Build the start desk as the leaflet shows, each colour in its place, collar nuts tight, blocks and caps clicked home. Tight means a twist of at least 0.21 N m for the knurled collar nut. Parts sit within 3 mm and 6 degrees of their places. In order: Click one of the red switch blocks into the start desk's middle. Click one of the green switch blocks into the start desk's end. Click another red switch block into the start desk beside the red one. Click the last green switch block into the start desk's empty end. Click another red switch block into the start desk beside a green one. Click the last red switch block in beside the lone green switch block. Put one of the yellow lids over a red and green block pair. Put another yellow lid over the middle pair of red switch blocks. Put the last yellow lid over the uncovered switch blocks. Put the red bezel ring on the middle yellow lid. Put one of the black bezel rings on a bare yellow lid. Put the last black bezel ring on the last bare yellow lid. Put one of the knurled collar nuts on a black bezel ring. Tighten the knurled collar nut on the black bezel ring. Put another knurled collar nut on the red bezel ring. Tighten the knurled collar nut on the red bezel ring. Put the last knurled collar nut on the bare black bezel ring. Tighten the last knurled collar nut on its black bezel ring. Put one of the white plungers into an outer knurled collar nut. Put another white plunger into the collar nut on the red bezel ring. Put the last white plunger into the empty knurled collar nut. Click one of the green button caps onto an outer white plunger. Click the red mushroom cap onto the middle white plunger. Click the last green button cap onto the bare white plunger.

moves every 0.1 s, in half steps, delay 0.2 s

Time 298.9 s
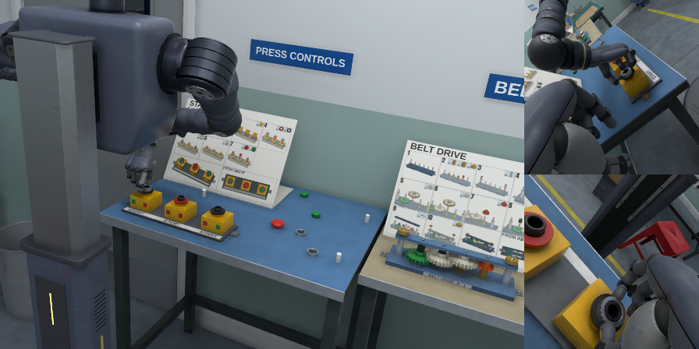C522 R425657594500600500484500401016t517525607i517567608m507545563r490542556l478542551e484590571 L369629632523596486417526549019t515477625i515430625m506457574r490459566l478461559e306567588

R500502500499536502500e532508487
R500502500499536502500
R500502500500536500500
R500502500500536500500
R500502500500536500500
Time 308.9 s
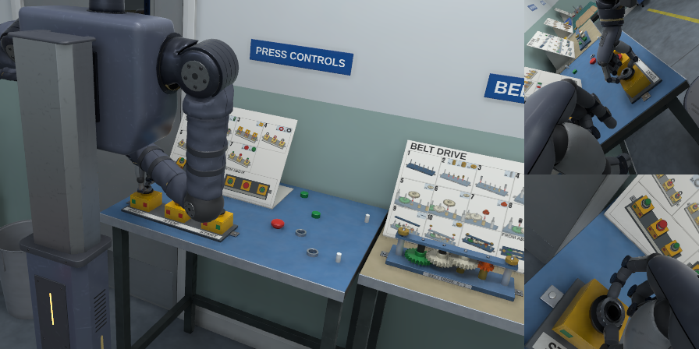C522 R426656593500600501531499595015t512525607i523567609m507545563r490543556l478542551e476626516 L369629632523596486417526549019t515477625i515430625m506457574r490459566l478461559e306567588

hold
Rt511520490
hold
Rt506511496i500489495
Rt499500500i500499500
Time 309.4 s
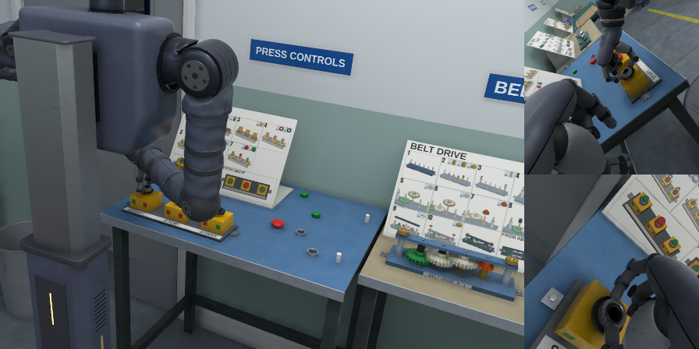C522 R425656594500600500534500594016t511525607i519567609m507545563r490543556l478542551e475626516 L369629632523596486417526549019t515477625i515430625m506457574r490459566l478461559e306567588

Rt499498500i500501500
Rt499497500i500503500
Rt499496501i500504500
Rt500493500i499509499m500499503r500499502l500499501
Rt502494500i498509499m500499506r500500504l501498505
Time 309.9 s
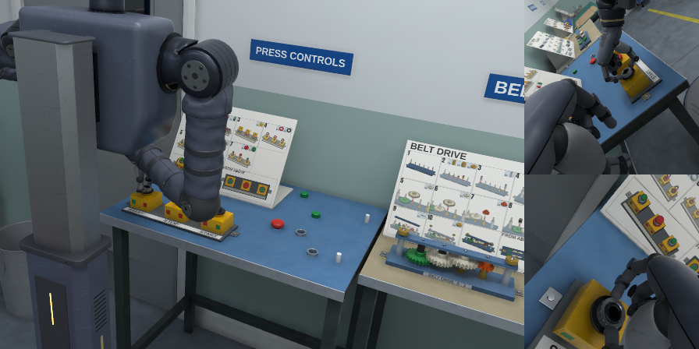C522 R426656594500600500535500594019t511523607i519568609m507545563r490543556l478542551e475626516 L369629632523596486417526549019t515477625i515430625m506457574r490459566l478461559e306567588

Rt503496499m500500506r500499505l500499503
Rt503499499i498502499m500500506r500499503l501498503
Rt503500500m500500505r500497504l501498503
Rt502500500m500500504
Rr500499503l500500502
